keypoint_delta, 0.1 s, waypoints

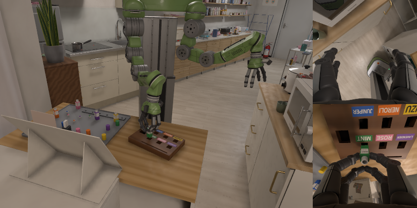R -20 576 900, -12 98 -14, 82 1 -57, 16, tips 18 -16 146, 18 16 146, -18 5 144, -18 -6 143. L 616 418 1218, 17 98 -12, -79 6 -61, 126, tips 18 74 147, 18 -74 147, -18 -74 147, -18 74 147. Base. Camera 672, 2 43 90, 100 -4 0

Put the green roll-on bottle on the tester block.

R498520503512501491490501508t500516494i500478490m500484491r500515492 L501501500499499500500499499 B500500500
